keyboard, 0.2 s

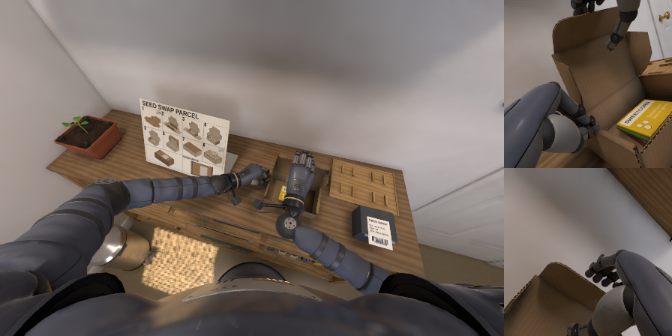R 159 517 363, 28 51 82, 15 -86 48, 70, tips 15 4 124, 21 89 125, 4 89 125, -12 90 122, -27 88 110. L 65 654 377, 63 77 11, -61 58 -55, 0, tips 13 -50 121, 22 -48 125, 3 -54 126, -13 -47 121, -28 -49 109. Base. Head 0 56. Camera 1547, 0 83 56, 100 0 0

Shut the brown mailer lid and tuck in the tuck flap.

R> d1 f4 w4 k6 j2 x1
